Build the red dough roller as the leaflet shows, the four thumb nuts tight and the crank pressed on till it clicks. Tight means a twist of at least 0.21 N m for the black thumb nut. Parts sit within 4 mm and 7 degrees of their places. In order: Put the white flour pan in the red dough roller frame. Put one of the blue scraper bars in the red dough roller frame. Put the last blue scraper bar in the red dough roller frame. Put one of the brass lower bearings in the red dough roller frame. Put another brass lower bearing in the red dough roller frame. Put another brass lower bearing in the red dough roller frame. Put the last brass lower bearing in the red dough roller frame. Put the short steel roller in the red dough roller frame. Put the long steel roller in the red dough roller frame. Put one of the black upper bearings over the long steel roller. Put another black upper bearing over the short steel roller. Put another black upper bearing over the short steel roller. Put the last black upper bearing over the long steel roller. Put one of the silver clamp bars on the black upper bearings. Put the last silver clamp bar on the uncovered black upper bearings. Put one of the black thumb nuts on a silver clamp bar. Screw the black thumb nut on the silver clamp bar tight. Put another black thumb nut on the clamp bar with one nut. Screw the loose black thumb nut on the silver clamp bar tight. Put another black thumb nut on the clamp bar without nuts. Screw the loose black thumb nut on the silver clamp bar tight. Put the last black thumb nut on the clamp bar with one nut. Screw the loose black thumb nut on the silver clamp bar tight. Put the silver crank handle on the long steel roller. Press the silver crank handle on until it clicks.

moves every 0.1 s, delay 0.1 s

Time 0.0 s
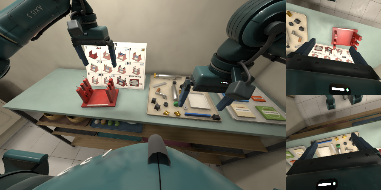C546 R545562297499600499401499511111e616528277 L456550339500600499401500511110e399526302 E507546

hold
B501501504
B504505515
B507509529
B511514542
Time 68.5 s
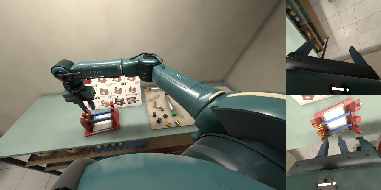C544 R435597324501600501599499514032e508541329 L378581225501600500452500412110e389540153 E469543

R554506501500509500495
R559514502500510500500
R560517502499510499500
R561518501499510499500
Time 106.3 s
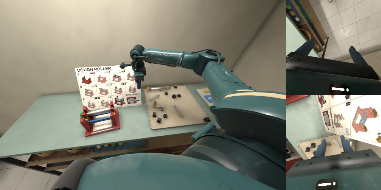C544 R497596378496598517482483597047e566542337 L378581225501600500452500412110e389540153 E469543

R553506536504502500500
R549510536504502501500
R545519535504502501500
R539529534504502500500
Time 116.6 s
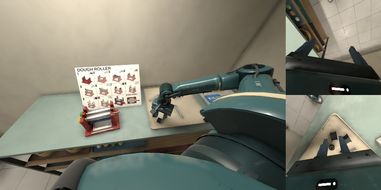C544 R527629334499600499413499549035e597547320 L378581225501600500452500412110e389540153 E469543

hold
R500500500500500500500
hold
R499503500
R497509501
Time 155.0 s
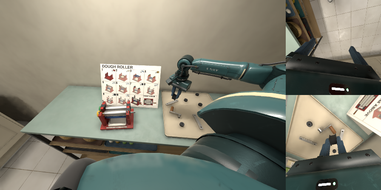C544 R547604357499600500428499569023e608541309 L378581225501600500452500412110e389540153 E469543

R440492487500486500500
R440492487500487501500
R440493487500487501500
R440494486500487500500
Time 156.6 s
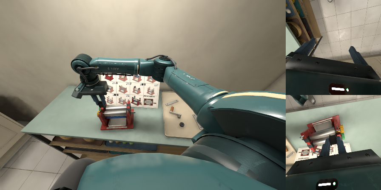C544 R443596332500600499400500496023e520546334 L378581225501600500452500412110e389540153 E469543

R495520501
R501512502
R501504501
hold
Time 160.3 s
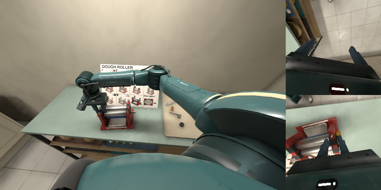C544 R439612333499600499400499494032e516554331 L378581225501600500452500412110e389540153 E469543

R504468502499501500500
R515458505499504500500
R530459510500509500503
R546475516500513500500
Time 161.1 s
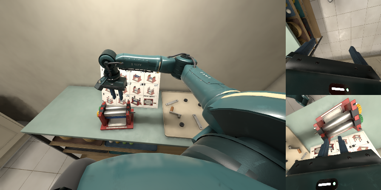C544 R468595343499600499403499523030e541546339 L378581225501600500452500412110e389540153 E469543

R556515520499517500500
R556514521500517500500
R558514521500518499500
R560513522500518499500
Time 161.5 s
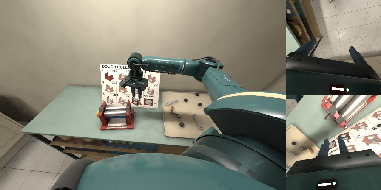C544 R494601352498600499412499548030e566549336 L378581225501600500452500412110e389540153 E469543

R560513523500517500500
R561513522500517500500
R560513521500517499500
R558514521500517499500
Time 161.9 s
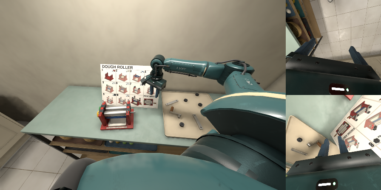C544 R518606361498600499426499567030e587548328 L378581225501600500452500412110e389540153 E469543

R557517521500517500500
R555522520500517500500
R551528518500515499500
R543533514501512499500
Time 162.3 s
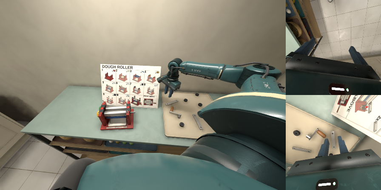C544 R546615371498600500448499585030e599547319 L378581225501600500452500412110e389540153 E469543

R531534510501509500500
R516528505
R505519501500501500500
R501509500
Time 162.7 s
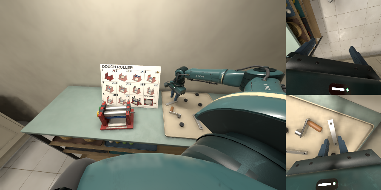C544 R558628375498600500457499591030e601548316 L378581225501600500452500412110e389540153 E469543

hold
hold
R498506501
R497513501501500500500
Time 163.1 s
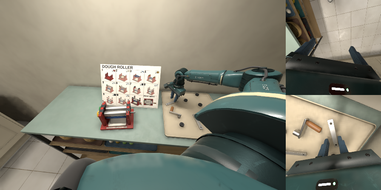C544 R558630375498600500458499591030e601549317 L378581225501600500452500412110e389540153 E469543

R498517500
R499517500
R499515500
R499512500e495500505
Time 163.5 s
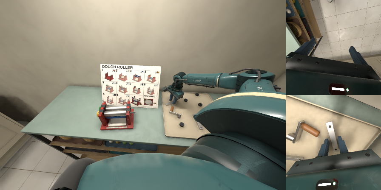C544 R557637375498600501458499591030e599551318 L378581225501600500452500412110e389540153 E469543

R500506500e497499503
hold
hold
R500500500500500500471
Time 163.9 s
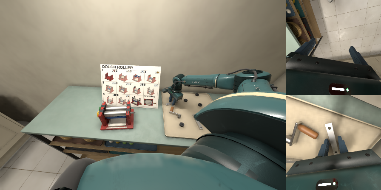C544 R557640375499600501458499591030e598552319 L378581225501600500452500412110e389540153 E469543

hold
hold
hold
hold
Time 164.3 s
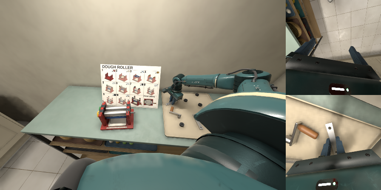C544 R557640375499600501458499591018e598552319 L378581225501600500452500412110e389540153 E469543

hold
R500485500
R499470499
R490459495500495500500
R477456490500489500500
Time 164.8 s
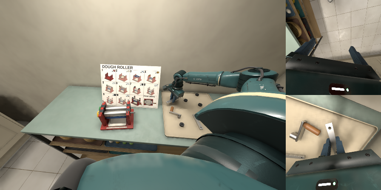C544 R556631374499600501457499590018e599550318 L378581225501600500452500412110e389540153 E469543

R462464485500483499500
R450475480499479499500
R443480477499477500500
R443481475500476500500
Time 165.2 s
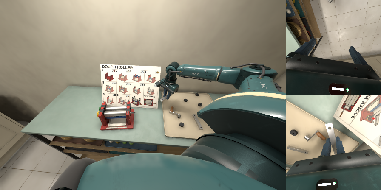C544 R538617367499600500434499575018e598548319 L378581225501600500452500412110e389540153 E469543

R445481475500476500500e474502519
R447481476499476500500e470501520
R446480476499475500500e464501521
R444481477500476501500e461500520
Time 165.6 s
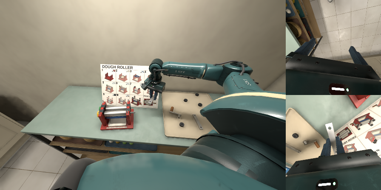C544 R516609358499600500414499550018e586549328 L378581225501600500452500412110e389540153 E469543

R443481476500476501500
R444482474500476500500
R449486476500478500500
R456492479500481500500
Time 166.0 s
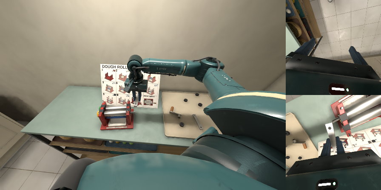C544 R491601346499600500401499515018e567549336 L378581225501600500452500412110e389540153 E469543

R470502486499487500500
R484510493500493500500
R495508498
R499503499500499501500
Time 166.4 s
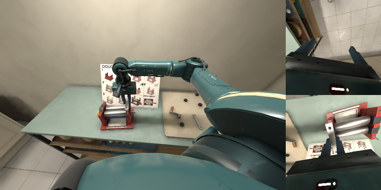C544 R476601339500600499400500494018e553550338 L378581225501600500452500412110e389540153 E469543

hold
hold
R501501500
R501502500501501500500
R501502500
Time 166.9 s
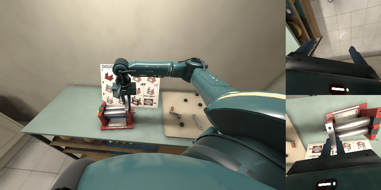C544 R476602339499600499400499494018e553550338 L378581225501600500452500412110e389540153 E469543

R501502500
hold
hold
hold
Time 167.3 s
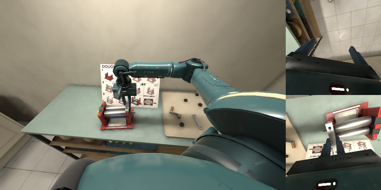C544 R477603339499600500400499494018e554551338 L378581225501600500452500412110e389540153 E469543

hold
R500500499501500500500
R500502499
R500504499
R500505500
R500505500
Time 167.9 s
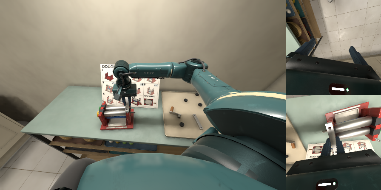C544 R477603339499600501400499494018e554551338 L378581225501600500452500412110e389540153 E469543

R500505500
R500505500
R500505500
R500505500
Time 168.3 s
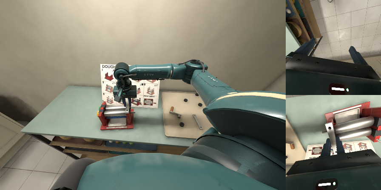C544 R477605339499600501400499494018e554552338 L378581225501600500452500412110e389540153 E469543

R500505500
R500505500
R499506500
R499505499
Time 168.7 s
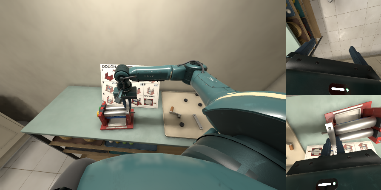C544 R477608339499600501400499494018e554553338 L378581225501600500452500412110e389540153 E469543

R500503499
R500500500
hold
hold
hold
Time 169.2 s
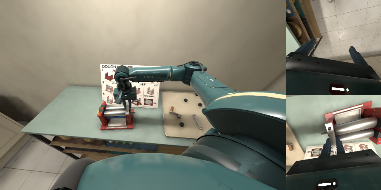C544 R477609339499600501400499494018e554553338 L378581225501600500452500412110e389540153 E469543

hold
hold
R500500500500500500514
R500500500500500500510
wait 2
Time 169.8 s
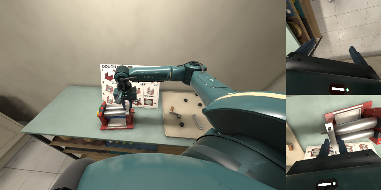C544 R477609339499600501400499494028e554553338 L378581225501600500452500412110e389540153 E469543

R500493500
R500480499
R512475499500500500503
R533480498
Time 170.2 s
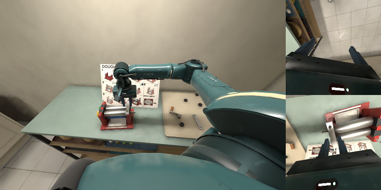C544 R477605339499600501400499494028e554552338 L378581225501600500452500412110e389540153 E469543

R550492498
R556505498
R558512497
R559514498499500499500
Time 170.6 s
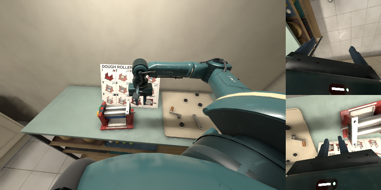C544 R499602338499600501400499494031e572549334 L378581225501600500452500412110e389540153 E469543

R559514499
R557514499
R557514498
R557513497
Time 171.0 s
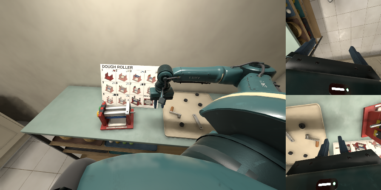C544 R524608337499600501400499494031e596546321 L378581225501600500452500412110e389540153 E469543

R557513497
R556513497499500500500
R556514496
R558515496e521482457
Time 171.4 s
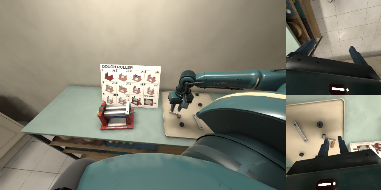C544 R549614336499600500400499494031e613539302 L378581225501600500452500412110e389540153 E469543

R559516495
R560515496
R557517496
R548520497
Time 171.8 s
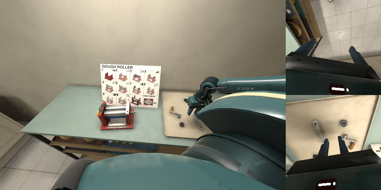C544 R572619334499600500400499494031e620530284 L378581225501600500452500412110e389540153 E469543

R533520498
R518517500
R507512500
hold
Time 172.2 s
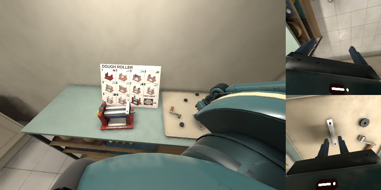C544 R588628333499600499400499494031e621527280 L378581225501600500452500412110e389540153 E469543

hold
hold
R499511500499500499500
R499521499
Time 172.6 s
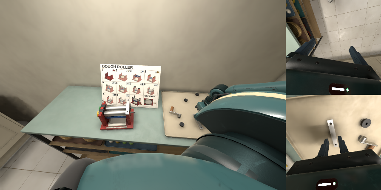C544 R588630333499600500400499494031e621528281 L378581225501600500452500412110e389540153 E469543

R499523499e498510512
R500518500
R500510500
hold
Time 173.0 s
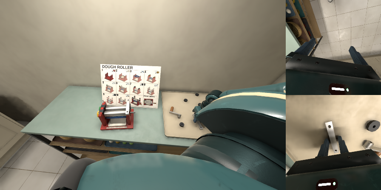C544 R587638333500600499400500494031e620532286 L378581225501600500452500412110e389540153 E469543

hold
R500500500500501500470
hold
hold
